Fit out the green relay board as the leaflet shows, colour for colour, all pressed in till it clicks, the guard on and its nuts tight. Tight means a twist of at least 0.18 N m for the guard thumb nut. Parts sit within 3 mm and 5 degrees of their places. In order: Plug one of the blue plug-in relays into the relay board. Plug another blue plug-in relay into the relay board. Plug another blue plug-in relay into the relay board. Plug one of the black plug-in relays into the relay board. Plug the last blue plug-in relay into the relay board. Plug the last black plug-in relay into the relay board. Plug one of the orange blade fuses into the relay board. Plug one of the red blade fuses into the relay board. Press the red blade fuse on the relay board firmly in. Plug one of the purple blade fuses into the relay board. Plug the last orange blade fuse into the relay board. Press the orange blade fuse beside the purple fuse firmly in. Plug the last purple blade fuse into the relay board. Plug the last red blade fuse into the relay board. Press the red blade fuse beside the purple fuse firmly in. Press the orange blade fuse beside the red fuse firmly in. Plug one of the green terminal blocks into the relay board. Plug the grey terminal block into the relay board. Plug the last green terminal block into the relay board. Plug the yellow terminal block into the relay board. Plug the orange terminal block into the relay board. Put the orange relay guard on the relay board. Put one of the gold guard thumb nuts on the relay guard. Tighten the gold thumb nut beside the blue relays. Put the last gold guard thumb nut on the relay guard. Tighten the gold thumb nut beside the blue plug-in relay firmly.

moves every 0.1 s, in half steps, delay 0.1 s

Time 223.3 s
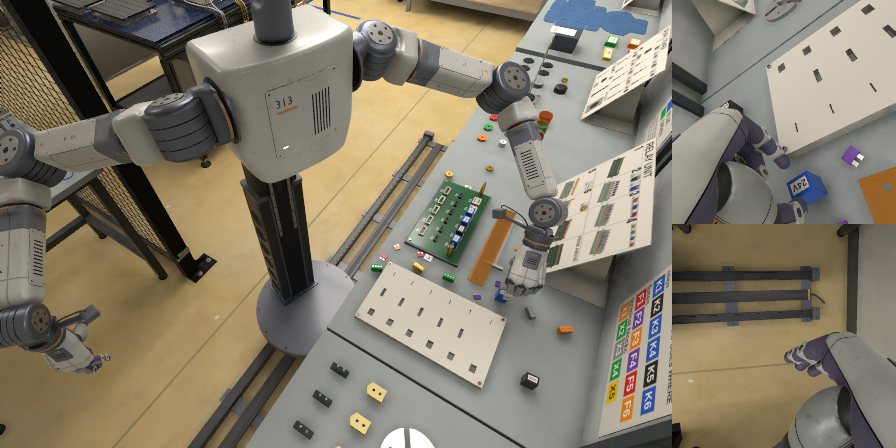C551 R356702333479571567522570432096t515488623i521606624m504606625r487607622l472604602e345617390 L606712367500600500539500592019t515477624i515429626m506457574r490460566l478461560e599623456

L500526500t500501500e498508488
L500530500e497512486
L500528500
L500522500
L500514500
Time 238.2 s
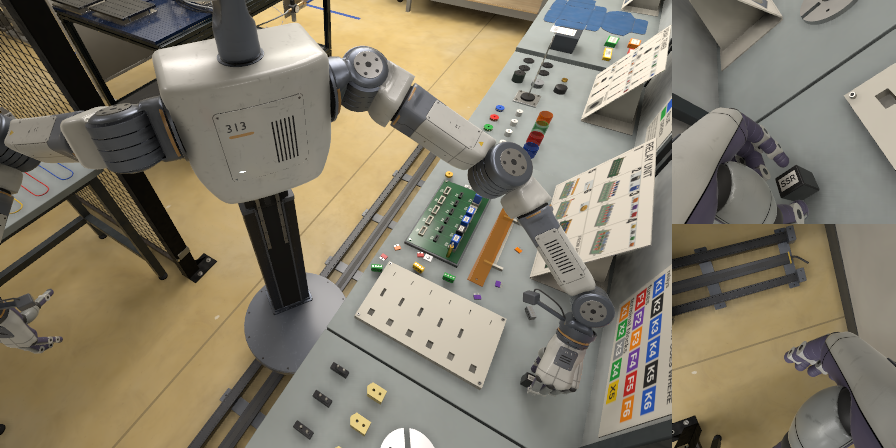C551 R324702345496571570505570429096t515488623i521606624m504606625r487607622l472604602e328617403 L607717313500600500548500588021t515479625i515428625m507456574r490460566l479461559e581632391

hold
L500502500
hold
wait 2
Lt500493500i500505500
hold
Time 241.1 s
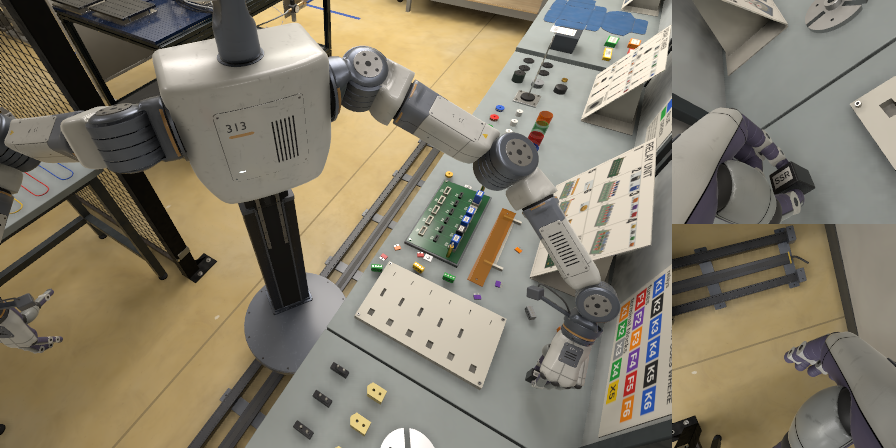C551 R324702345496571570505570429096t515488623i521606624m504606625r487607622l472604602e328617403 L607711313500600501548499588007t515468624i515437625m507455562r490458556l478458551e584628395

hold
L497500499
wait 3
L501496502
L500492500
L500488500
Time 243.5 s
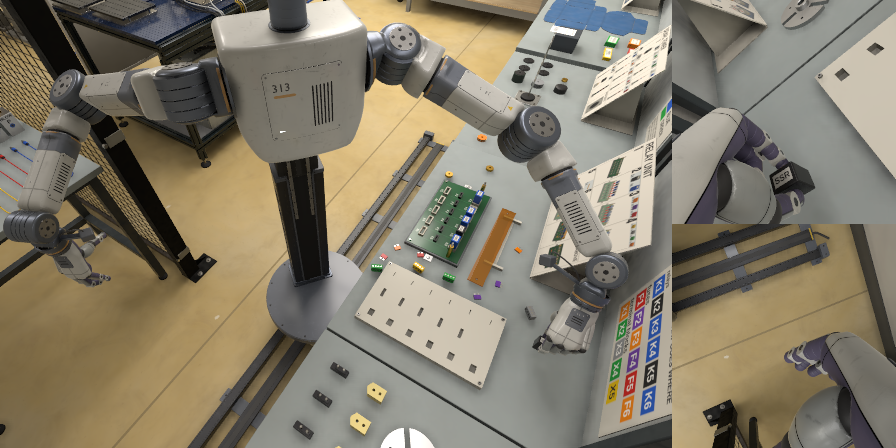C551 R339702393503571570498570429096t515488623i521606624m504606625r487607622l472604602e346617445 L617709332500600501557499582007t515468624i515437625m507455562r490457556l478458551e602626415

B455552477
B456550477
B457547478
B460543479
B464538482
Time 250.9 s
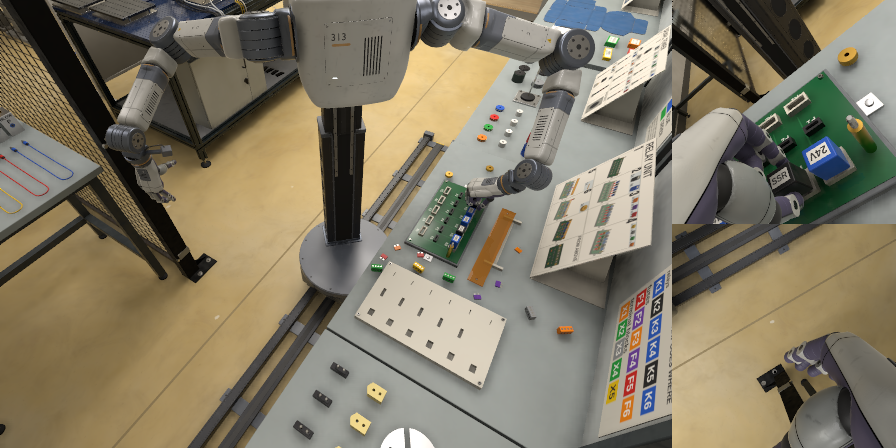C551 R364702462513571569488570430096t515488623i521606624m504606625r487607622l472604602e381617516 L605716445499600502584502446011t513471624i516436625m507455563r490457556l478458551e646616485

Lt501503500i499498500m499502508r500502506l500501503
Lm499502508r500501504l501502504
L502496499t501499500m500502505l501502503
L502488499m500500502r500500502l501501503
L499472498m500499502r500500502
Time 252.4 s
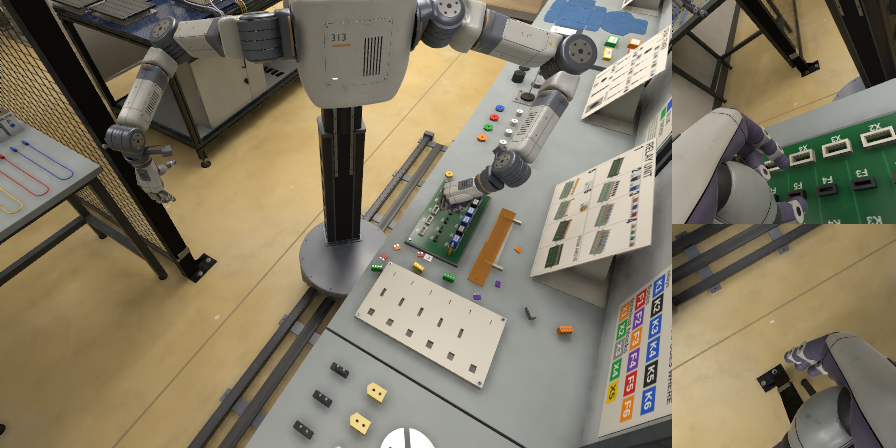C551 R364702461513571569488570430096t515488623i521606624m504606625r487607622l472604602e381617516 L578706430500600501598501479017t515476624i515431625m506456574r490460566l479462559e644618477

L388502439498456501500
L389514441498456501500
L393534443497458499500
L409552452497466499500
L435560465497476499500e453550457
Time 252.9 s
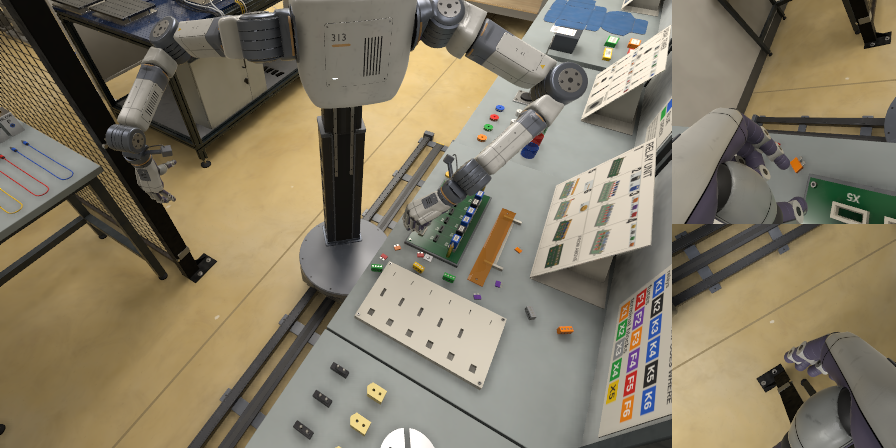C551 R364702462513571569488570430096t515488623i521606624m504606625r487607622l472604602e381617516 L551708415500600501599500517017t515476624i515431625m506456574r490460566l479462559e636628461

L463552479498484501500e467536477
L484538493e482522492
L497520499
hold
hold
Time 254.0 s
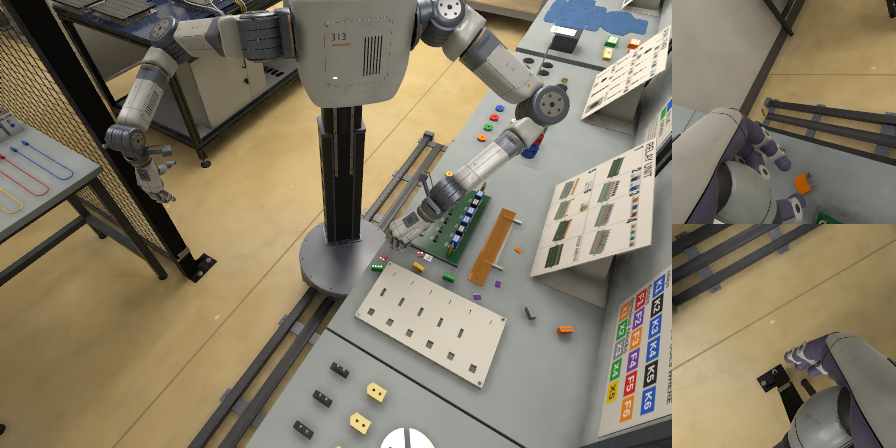C551 R364702462513571569488570430096t515488623i521606624m504606625r487607622l472604602e381617516 L542721411500600500596500528012t515472624i515433625m506456574r490460566l479461559e628637455

L500516500
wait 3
L500504500
Li500501500
hold
L501504502
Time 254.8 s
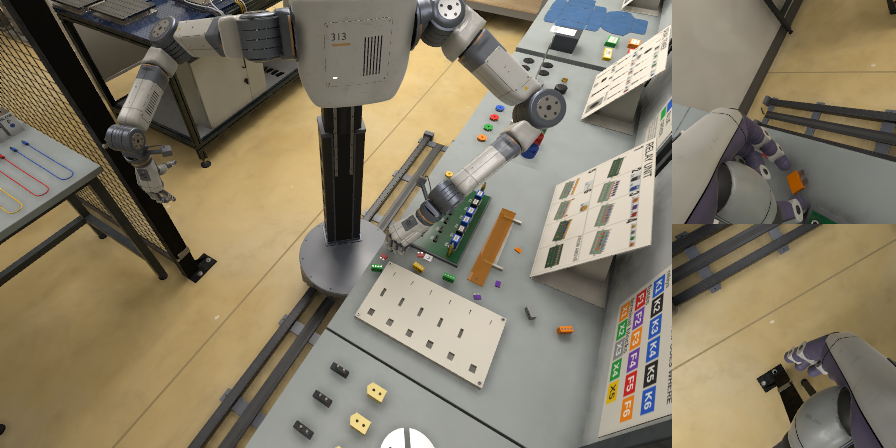C551 R364702462513571569488570430096t515488623i521606624m504606625r487607622l472604602e381617516 L542724410500600499596500528015t515475624i515432625m506456574r490460566l479461559e627639455

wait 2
Lt500495500i500505500
hold
L501506502502502499500t500495500
L503506501502508499500t500495500i501506500
L503506501502520499500t500499500i500502500
L503506501502538499500t500495498i501507498m500500498r500500499l500500499
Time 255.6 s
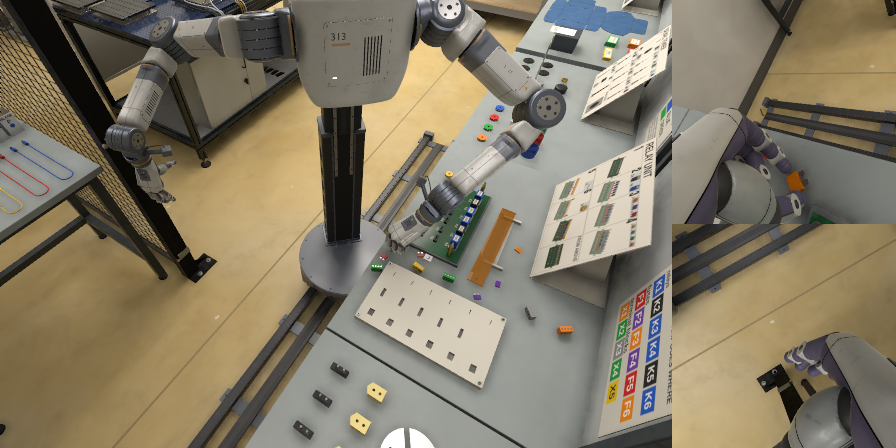C551 R364702462513571569488570430096t515488623i521606624m504606625r487607622l472604602e381617516 L542724410500600500596500527008t515469625i515436626m506456574r490460566l479461559e626638454

L503506501501554497500t501493498i502510497m500500497r500500497l501500497
L501506502500566500500m500500497
L500504500500570500500i501505499m500500497r500500497l501500498
L498504501500574500500i500504499m500500497r500500497l500500498
L498504501502574499500m500500497l500500498e455504452
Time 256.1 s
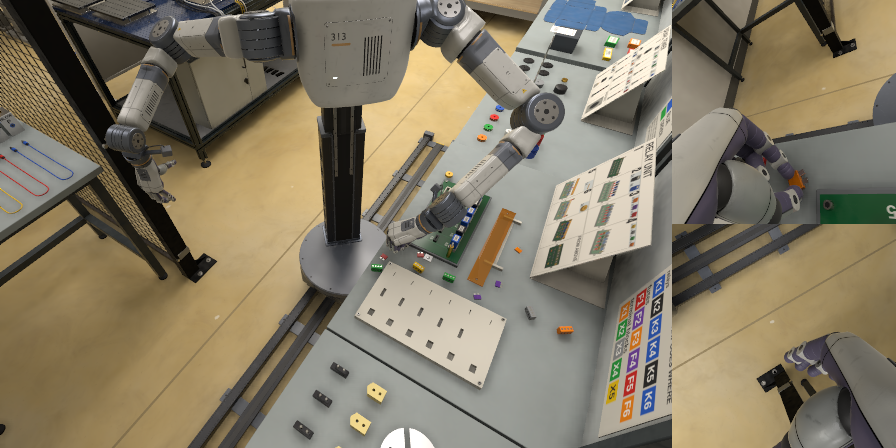C551 R364702462513571569488570430096t515488623i521606624m504606625r487607622l472604602e381617516 L542724410500600499599500483000t516465624i517443624m506456571r490460562l479461556e622638447

L500504500502574499500m500500497r500500497l500500498
L500506500502574499500
L500506500500574500500m500500497r500499498l500499498
L501506502500574500500e444498453
L501506502502574499500
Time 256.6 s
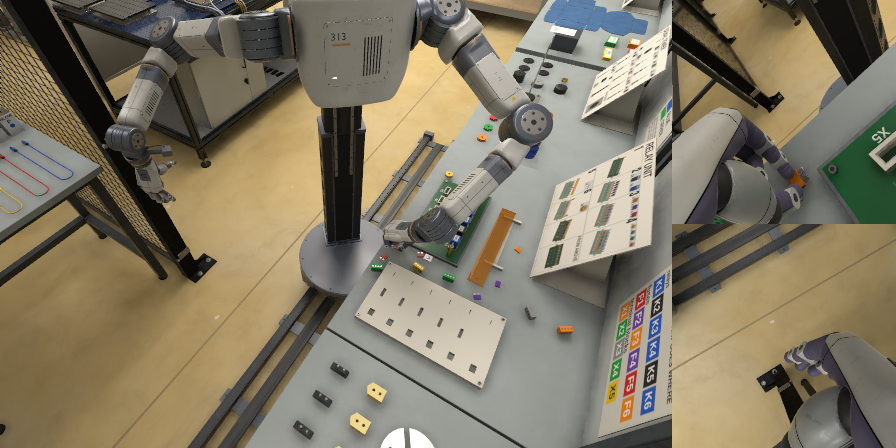C551 R364702462513571569488570430096t515488623i521606624m504606625r487607622l472604602e381617516 L541724410500600499570500429000t517464623i516443624m507456567r491460559l479460553e611638436

L500506500501570497500m500499499r499499499l500499499
L500506500499564498500
L500506500499552498500
L502506499500534500500
L502506499502518499500
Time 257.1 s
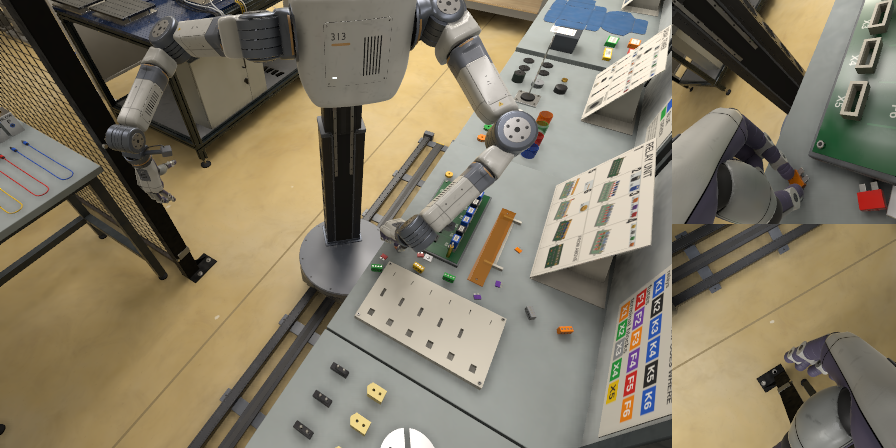C551 R364702462513571569488570430096t515488623i521606624m504606625r487607622l472604602e381617516 L541724410500600499523499403000t517464623i516443624m507455565r490459557l478459552e600637428

hold
hold
Lr500499500
Lt499500500i500499500m500501502r500500501l501500501
Lt499506501i500494501m500499504r500500504l501502503
Lt499510501i499490501m500500505r500502508l500501505
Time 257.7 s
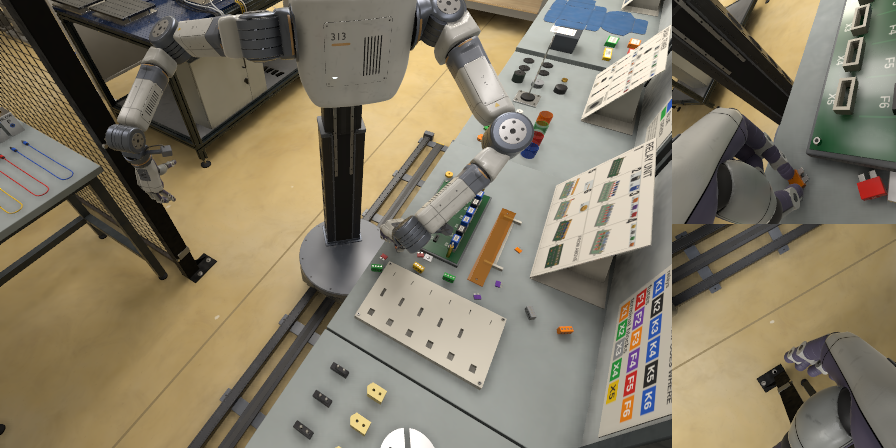C551 R364702462513571569488570430096t515488623i521606624m504606625r487607622l472604602e381617516 L541724410500600500516500401000t516464623i516443624m507455565r490458558l478459552e598637427

Lt499510501i499489502l500501503
Li498489501m499500503l500500502
Li499493501r500500502l500500502
Lm500500502
Ll500500502
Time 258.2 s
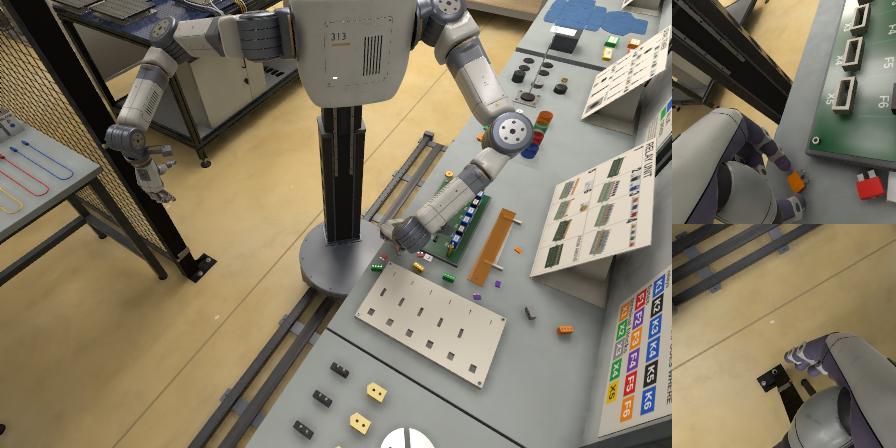C551 R364702462513571569488570430096t515488623i521606624m504606625r487607622l472604602e381617516 L541724410500600500515500401015t515473624i515432625m506455571r490460566l478460558e598637427

L501504502t499502500
L501502502m500501501
L501492502t499502500l501501501
L501480502t500501500m500501501
L500470500t501499500i500501500m500500501e512480493
L499470498i500503500
L499480498t500499500
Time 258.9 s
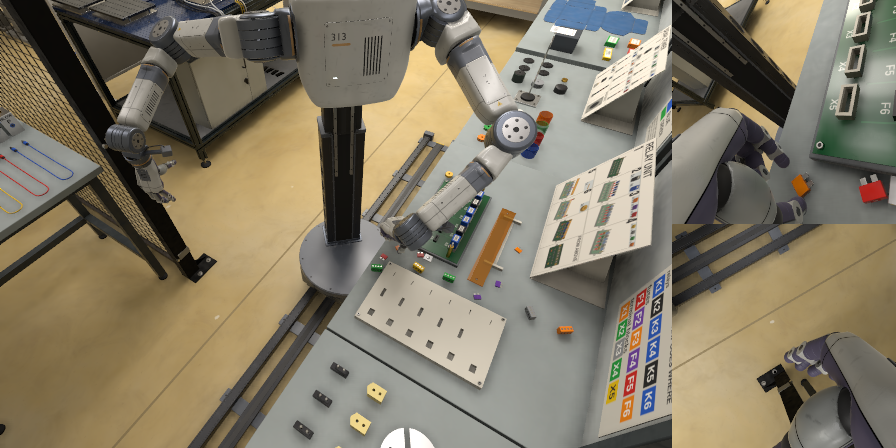C551 R364702461513571569488570430096t515488623i521606624m504606625r487607622l472604602e381617516 L541721411500600500515500401018t515475624i515429626m507456574r490460566l479461560e599635427

hold
hold
hold
L500500500500496500500
L499502498500490500500
L501506497500480500500
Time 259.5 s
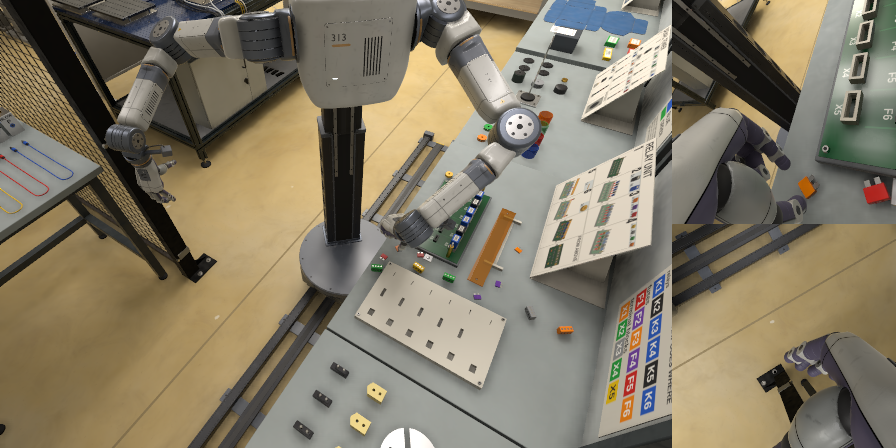C551 R364702462513571569488570430096t515488623i521606624m504606625r487607622l472604602e381617516 L541718410500600500516500401016t515474624i515431626m507456574r490460566l479461560e600634426

L503510496500476500500
L503516498500480500500
L500518500
L500512500500496500500
hold
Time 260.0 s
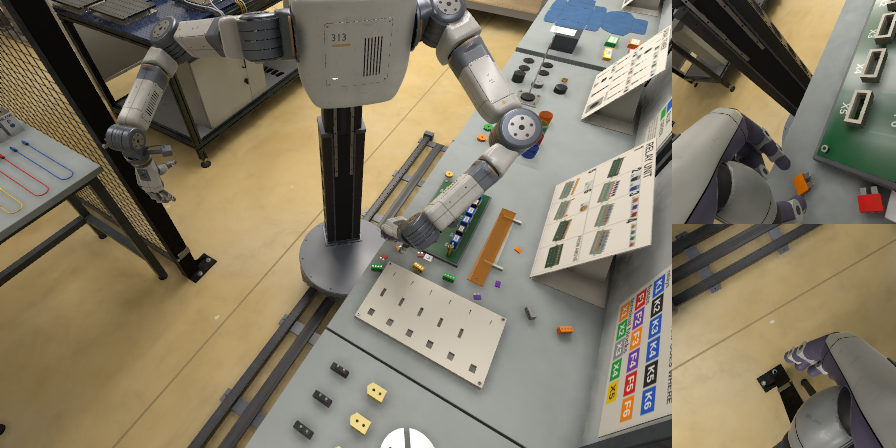C551 R364702462513571569488570430096t515488623i521606624m504606625r487607622l472604602e381617516 L542721410500600500531500405016t515474624i515431626m507456574r490460566l479461560e602636428

L500500500
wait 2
Lt500501500i500499500
Lt500509502i500490502
Lt500522502i500476501
Lt500531499i500469498
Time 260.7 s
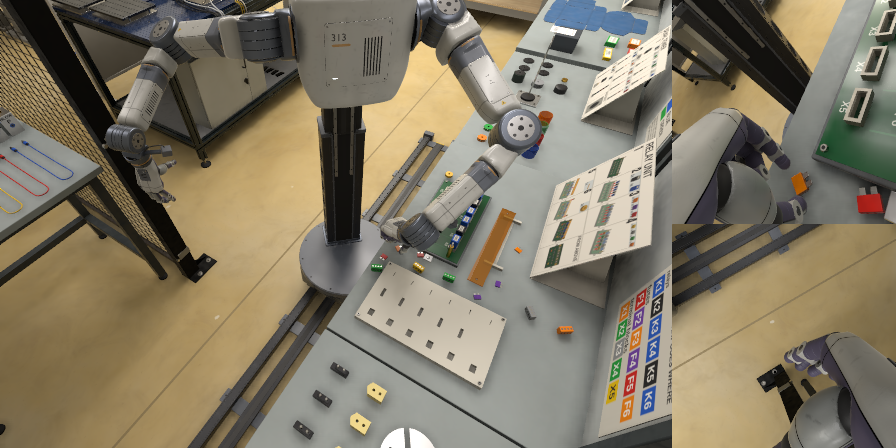C551 R364702462513571569488570430096t515488623i521606624m504606625r487607622l472604602e381617516 L542721410500600500531500405020t515477625i515428627m507456574r490460566l479461560e602636428

Lt500528497i500475496
hold
hold
hold
hold
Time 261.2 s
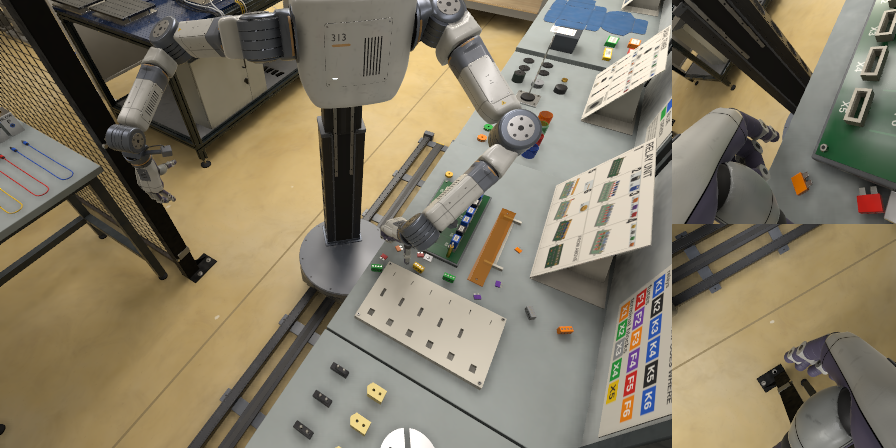C551 R364702462513571569488570430096t515488623i521606624m504606625r487607622l472604602e381617516 L542721410500600500531500405072t515512623i515395624m507456574r490460566l479461560e602636428

L500502500t500489502i500511502
L500504500501500502500
L499510503t500487500i500513499
L499516503t500490496i500511493
L500522500t500491491i500511486
L500526500t501489484i501511484
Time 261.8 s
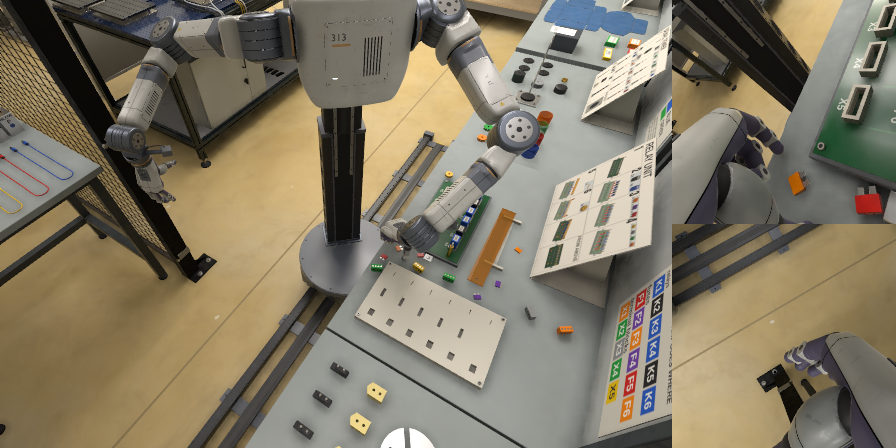C551 R364702462513571569488570430096t515488623i521606624m504606625r487607622l472604602e381617516 L542724410500600500531501405044t515494623i515415621m507456574r490460566l479461560e602637429

L500526500t501491486i502510490
L500520500t501489491i502510496
L502514499t501489496i501506499
Lt501491499i501505500
L500502500t499501499i500503499r500500499l500500499
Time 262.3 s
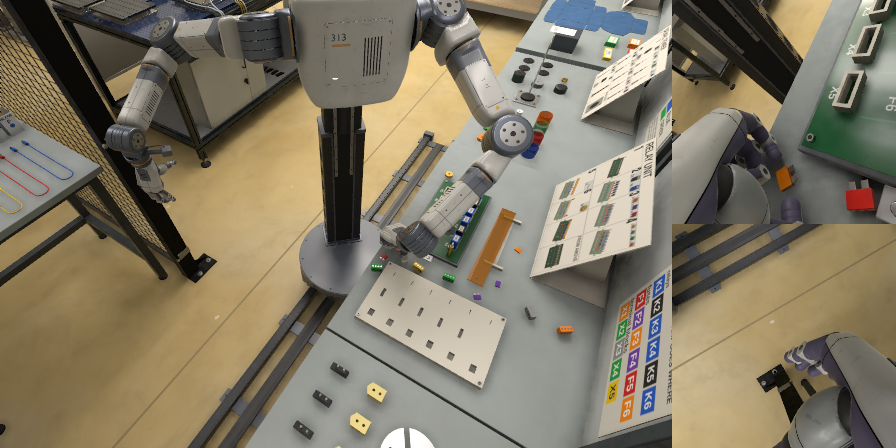C551 R364702462513571569488570430096t515488623i521606624m504606625r487607622l472604602e381617516 L542729410500600501531501405020t517478606i517429607m507456574r490460566l479461560e599640429

L500502500t499502500i500504499m500500497r500500497l500500497
Lt499501500i500504499
Lm500500497r500500497l501500497
Lt500497500i500502500m500500497r500500497l501499497
Lt501496499i501504499m500500497r500500497
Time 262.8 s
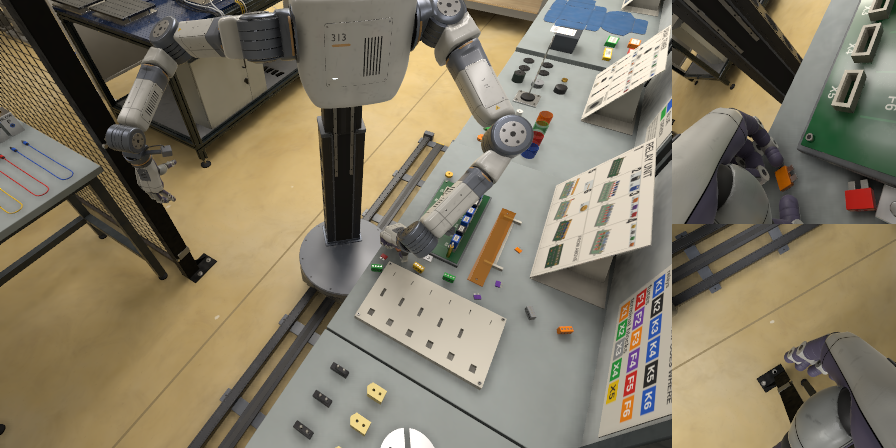C551 R364702462513571569488570430096t515488623i521606624m504606625r487607622l472604602e381617516 L542729410500600500531500405017t516477606i518435607m507456571r490460563l479461556e599640429

Lt501496499m500500497r500500497l500500498
Lt501496499i501504499m500500497r500500497l500500498
Li500503500m500500497l500499498
Lt501497501i500502502m500501507r500499506l500501506
Lt501496501i500502502
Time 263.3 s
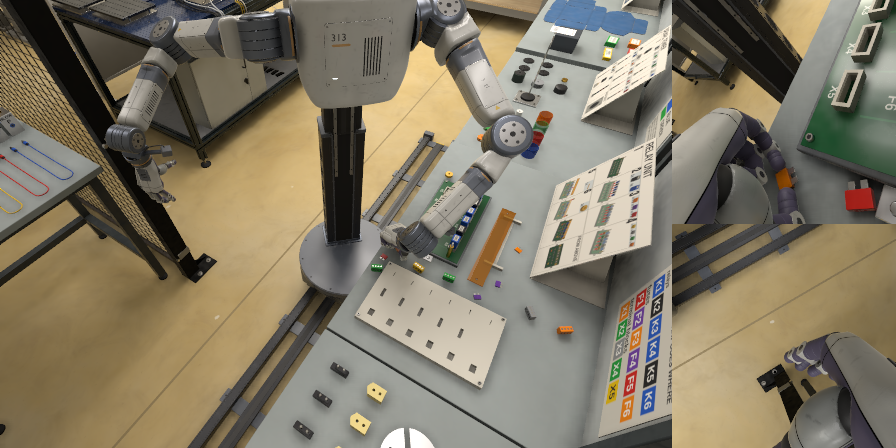C551 R364702462513571569488570430096t515488623i521606624m504606625r487607622l472604602e381617516 L542729410500600500531500405008t517471605i518440606m507456566r490460559l479460553e599640429

Lt500500501i500499501
L500500500t500498499i500502499m500499499r500499499l500499499
L500500500i500503498m500500497r500500497l501500497
L500498500t500496498i500505498m500500497l501499497
L500496500i501505498m500500497r500500497l501499498
L500494500m500500497r500500497l500500498
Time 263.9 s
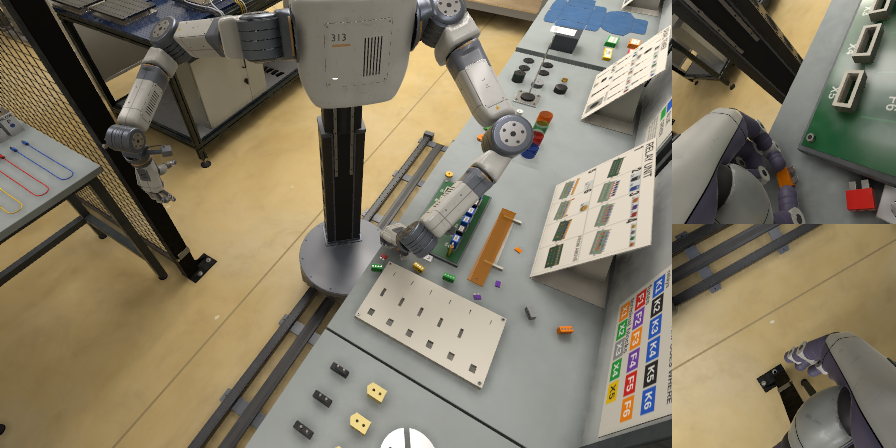C551 R364702461513571569488570430096t515488623i521606624m504606625r487607622l472604602e381617516 L542728410500600500531500405006t518470606i518439607m507457571r490460563l479461556e599640429

L500492500m500500497l500500498e503490496
L500490500m500500497r500500497l500500498
L500488500
L500486500m500500497r500499497l500499498
L500482500
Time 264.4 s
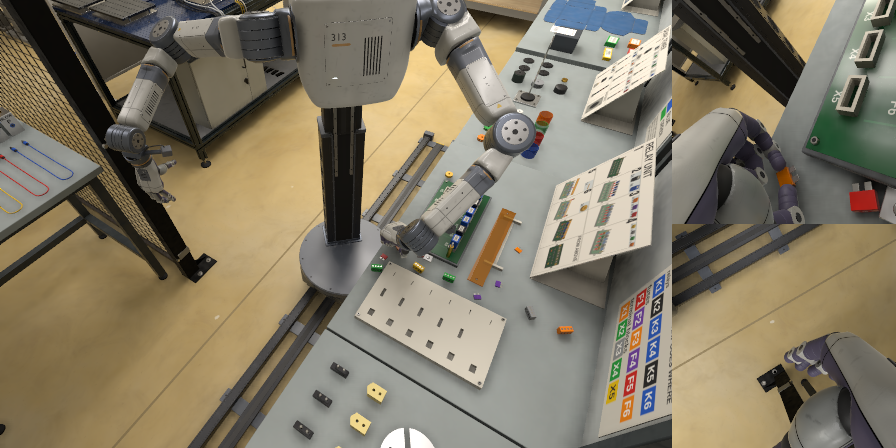C551 R364702462513571569488570430096t515488623i521606624m504606625r487607622l472604602e381617516 L542726410500600500531500405006t518469606i518439608m507456566r491460559l479460553e600639429

L500482500
L500486500t499497498m500499499r499499499l500499499
L500490500
L500494500
L500496500i501506497m500499499r500498499
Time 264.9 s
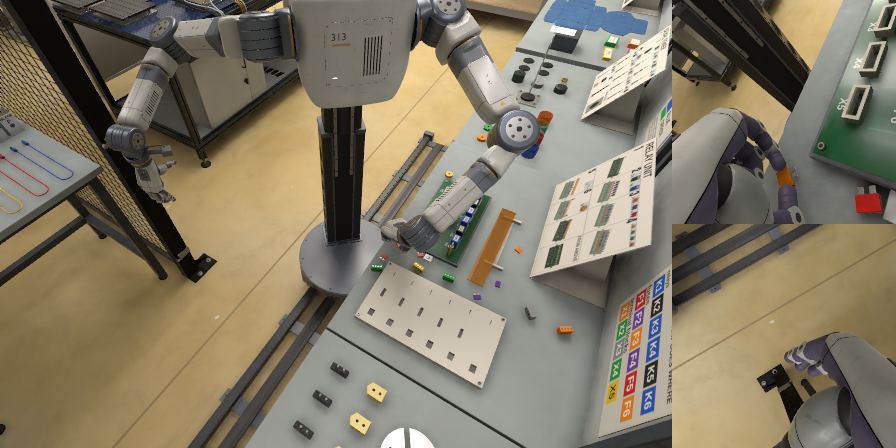C551 R364702462513571569488570430096t515488623i521606624m504606625r487607622l472604602e381617516 L542723410500600500531500405006t518469607i518439608m507456563r490458556l478458551e602637429

hold
hold
hold
L498502508
L495504516501502497500
L493512533503504494500
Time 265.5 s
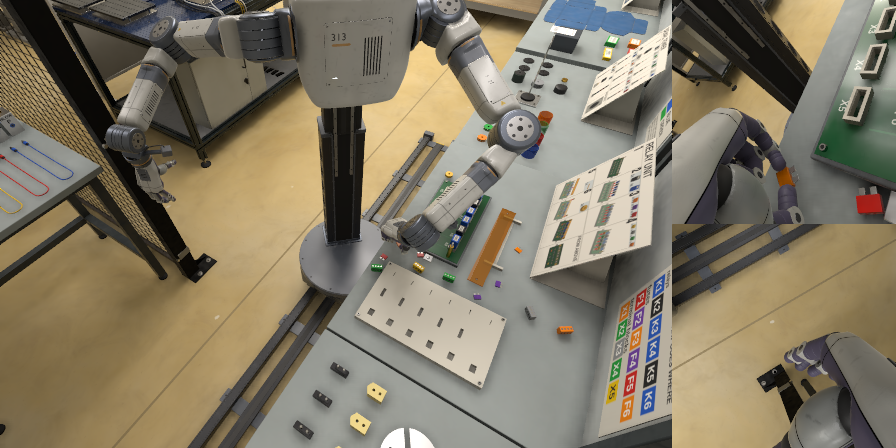C551 R364702461513571569488570430096t515488623i521606624m504606625r487607622l472604602e381617516 L542722410500600500531500405007t517469607i518439608m507455563r490457556l478458551e602637429

L491518542503506494500
L491524537503506494500
L494524522
L498518508
L502512503
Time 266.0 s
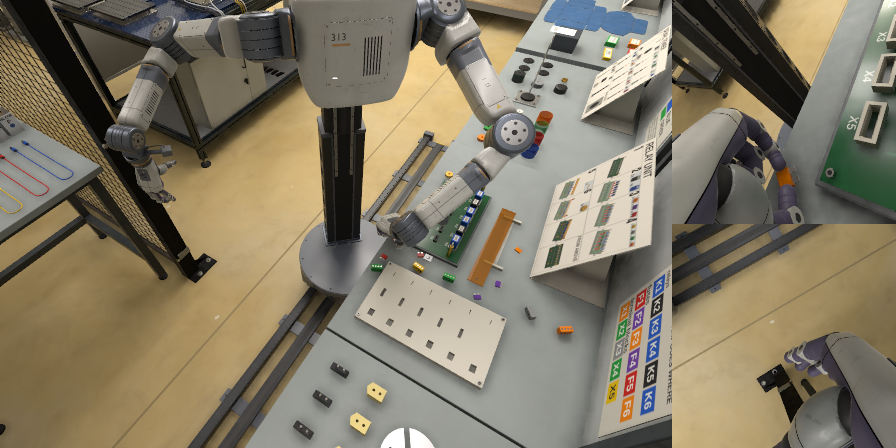C551 R364702462513571569488570430096t515488623i521606624m504606625r487607622l472604602e381617516 L540727418504600502527501404007t517469607i518439608m507455563r490457556l478458551e600640430

hold
hold
hold
Lt500498499i501505498
Lt500499499i500502499
Lt500501500i500499500
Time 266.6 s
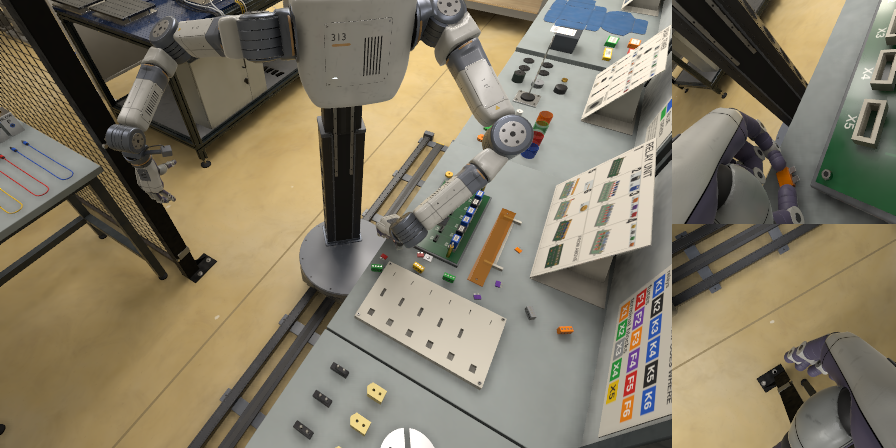C551 R364702462513571569488570430096t515488623i521606624m504606625r487607622l472604602e381617516 L540728419504600502528501404007t517469607i518439608m507455563r490457556l478458551e600640430

Lt500504501i500497500
Lt500506501i500494500
Lt500505500i499494500m500501505r500502504l501502502
Lt500502499m500502507r500501503l501502506
Lm500502507r500502507l500501504
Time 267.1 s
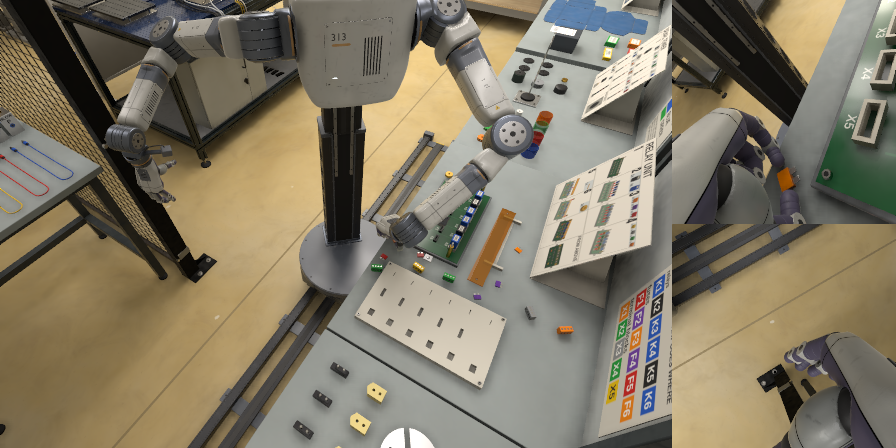C551 R364702462513571569488570430096t515488623i521606624m504606625r487607622l472604602e381617516 L540728419504600502528501404015t517474607i518434608m507455564r490457557l478459552e600640430

Lm500500506r500501504l500501503
Lm500500505r500500504l500500502
L500498500r500500502
L499488498r500500502l500500502e503488494
L501478497r500500502
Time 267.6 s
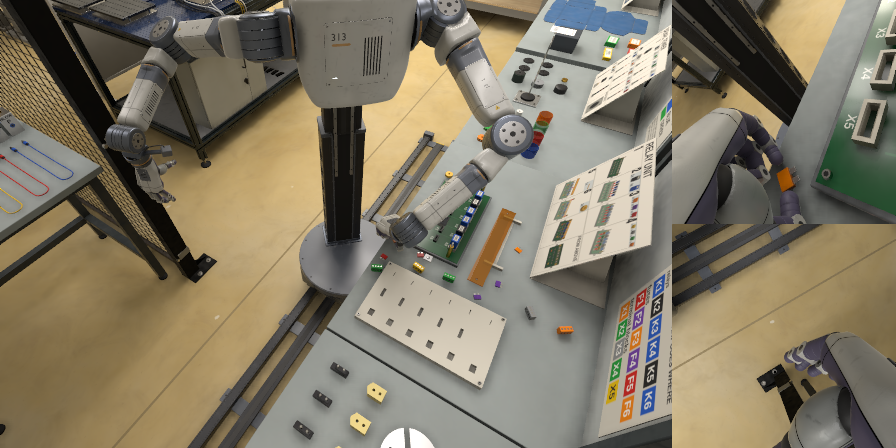C551 R364702462513571569488570430096t515488623i521606624m504606625r487607622l472604602e381617516 L540728419504600502527501404015t518475607i517432608m507457574r490459564l478461557e600640430

L502470499r500500502l500500502
L501470502r500501501
L498480501
L498492501l501500500
hold
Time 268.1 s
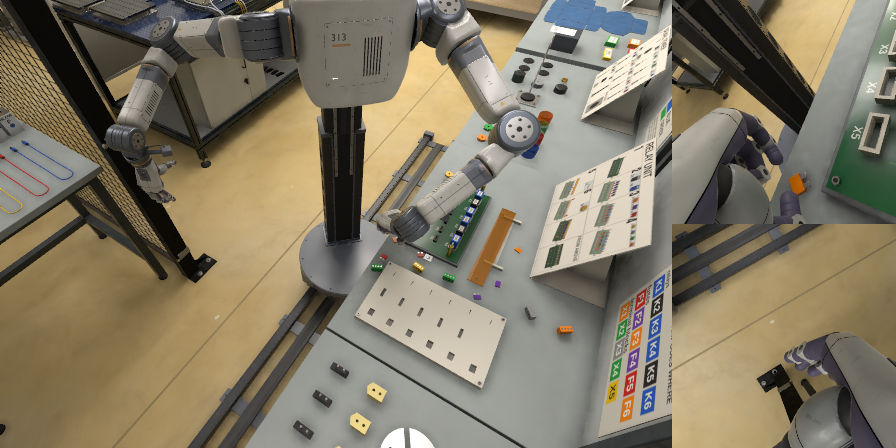C551 R364702462513571569488570430096t515488623i521606624m504606625r487607622l472604602e381617516 L540722418504600502527501404015t518475607i517432608m507457574r490460566l478461560e602637429

hold
L500500500501500497500
L500500500502500492500
L497502499504500479500
L496502497509500467500
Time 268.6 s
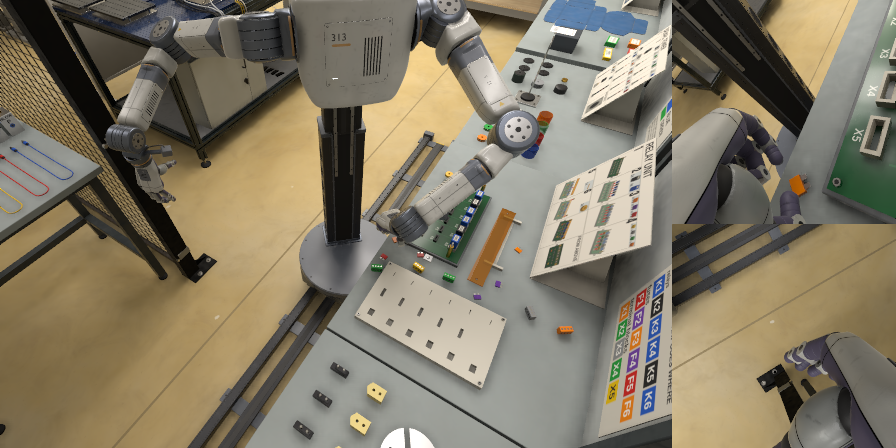C551 R364702462513571569488570430096t515488623i521606624m504606625r487607622l472604602e381617516 L540722419508600503528501404015t518475607i517432608m507457574r490460566l479461559e601637428

L495500496511500457500
L496500497511500455500
L495502498510500460500e430502477
L497504499507500471500
L499506498
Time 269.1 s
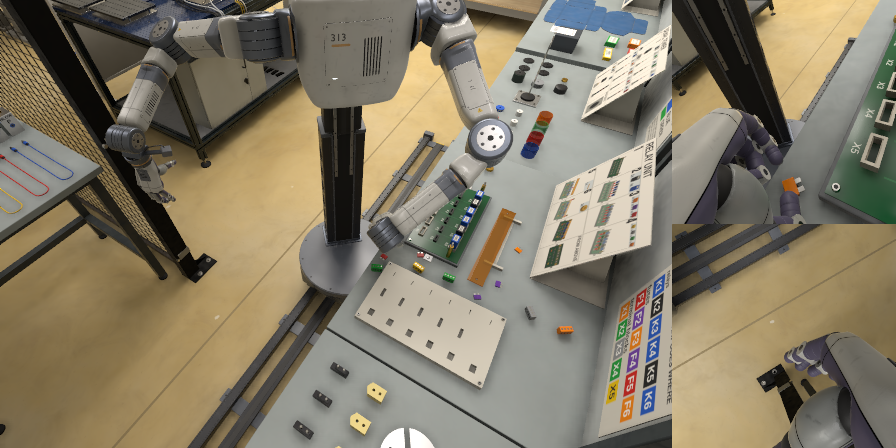C551 R364702461513571569488570430096t515488623i521606624m504606625r487607622l472604602e381617516 L540722418540591512528500404015t517475607i517432608m507457574r490460566l479461559e586638422

L501510502502500495500
L501510502
hold
hold
hold
L500504500
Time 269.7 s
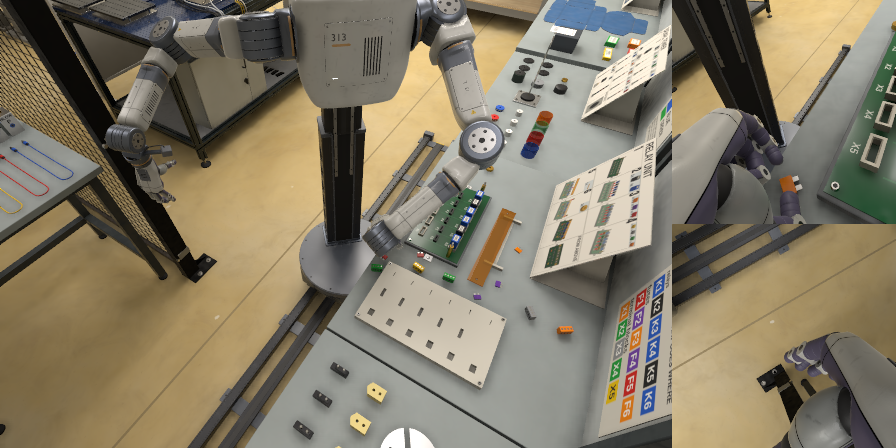C551 R364702461513571569488570430096t515488623i521606624m504606625r487607622l472604602e381617516 L541724418544589513528500404015t517475607i517432608m507457574r490460566l479461559e581639421

L500508500
L500518500
L500526500
L498524501
L500516500
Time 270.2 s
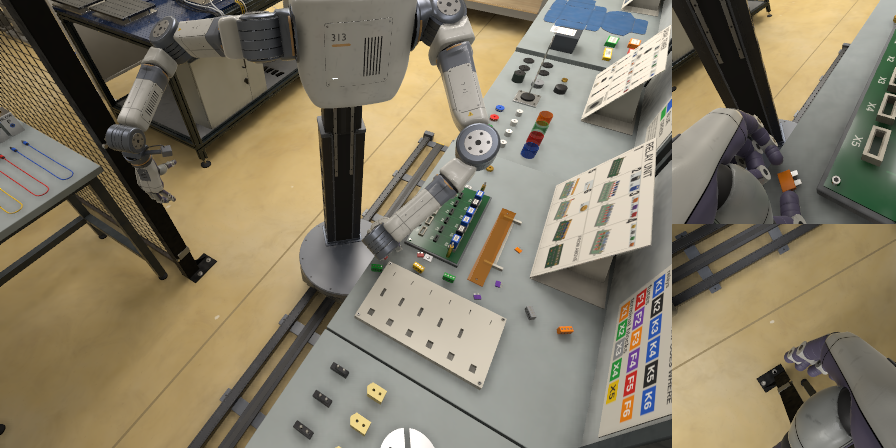C551 R364702462513571569488570430096t515488623i521606624m504606625r487607622l472604602e381617516 L541727419543589513528500404015t517475607i517432608m507457574r490460566l479461559e580641422

hold
hold
Lt500494500i501505500
Lt500490500
Li501505500
Lt499499500i500505500
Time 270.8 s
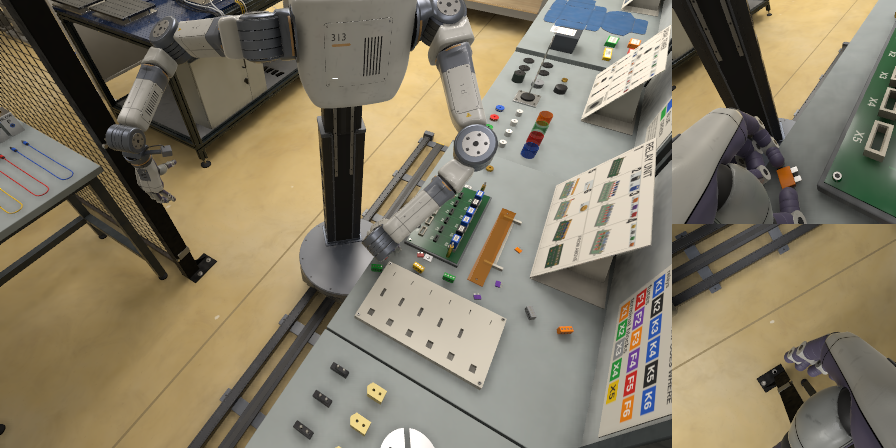C551 R364702462513571569488570430096t515488623i521606624m504606625r487607622l472604602e381617516 L540728418543589513528500404008t518470606i518436608m507457574r490460566l479461559e579642423

L500500500t499505500i500501500
L500500500t499503499i500503498m500500498r500500499l500500499
L500498500t500500498m500500497r500500497l500500497
L501496502t500497499i500504499m500500497
L501492502t500498500i500502500m500500497r500500497l500500497
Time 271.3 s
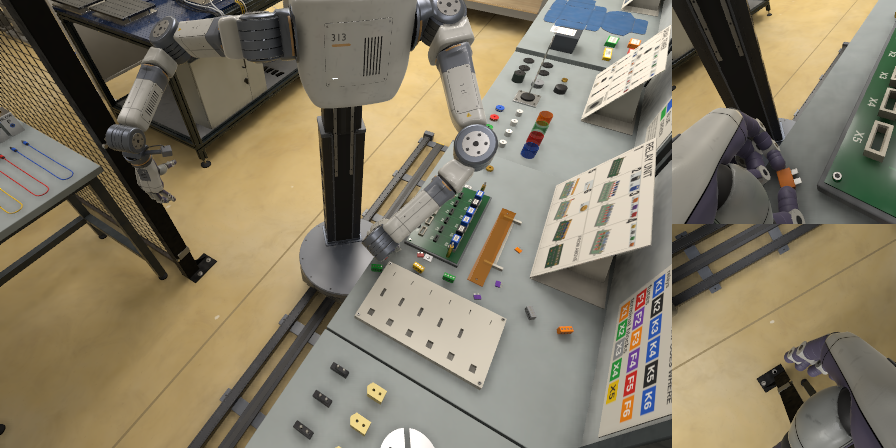C551 R364702461513571569488570430096t515488623i521606624m504606625r487607622l472604602e381617516 L540728418543589513528500404007t517470605i518439607m507457572r490460565l479461558e579642423

L500490500t500499500m500500497r500500497
L500488500r500499498l500499498
L502486499m500499498
L502484499
L499484498
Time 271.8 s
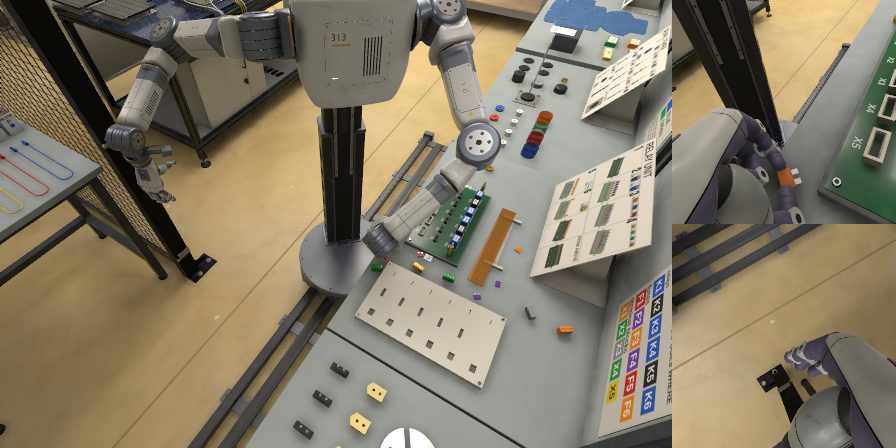C551 R364702462513571569488570430096t515488623i521606624m504606625r487607622l472604602e381617516 L541726419543589513528500404006t517469606i518439608m507456568r490459561l478460555e581641422

L500484500
L500488500
L500490500t500499500i501503499m500500501e502488495
hold
hold
